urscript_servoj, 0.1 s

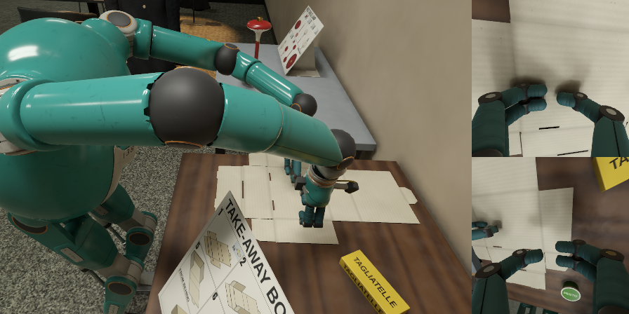R joints 126 51 -126 75 -39 53 -67, 594 -159 90, -1 24 -97, 3 -97 -24, 16, tips 0 -18 128, 12 15 129, -12 15 129. L joints 93 33 -70 62 84 -77 139, 601 53 1, 1 -14 -99, 3 -99 14, 12, tips 0 17 128, 12 -12 128, -12 -12 128. Torso joints 426. Base. Camera 418 -649 637, 1 78 -63, 100 3 5
servoj([2.2001, 0.8831, -2.1949, 1.3111, -0.6879, 0.9210, -1.1691]) # right
rq_move(223) # right
set_thumb([0.000, -0.018, 0.128]) # right
set_index([0.012, 0.015, 0.129]) # right
set_middle([-0.012, 0.015, 0.129]) # right
servoj([1.6169, 0.5713, -1.2204, 1.0801, 1.4670, -1.3414, 2.4246]) # left
rq_move(230) # left
set_thumb([0.000, 0.017, 0.128]) # left
set_index([0.012, -0.012, 0.128]) # left
set_middle([-0.012, -0.012, 0.128]) # left
set_torso([0.426])
set_base([0.000, 0.000, 0.0000])

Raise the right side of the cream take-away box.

servoj([2.2007, 0.8828, -2.1952, 1.3123, -0.6883, 0.9195, -1.1673]) # right
rq_move(218) # right
set_thumb([0.000, -0.019, 0.129]) # right
set_index([0.012, 0.016, 0.130]) # right
set_middle([-0.012, 0.016, 0.130]) # right
servoj([1.6002, 0.5930, -1.2205, 1.1348, 1.4628, -1.3410, 2.4548]) # left
rq_move(215) # left
set_thumb([0.000, 0.018, 0.130]) # left
set_index([0.012, -0.019, 0.132]) # left
set_middle([-0.012, -0.019, 0.132]) # left
set_base([0.000, 0.000, -0.0001])
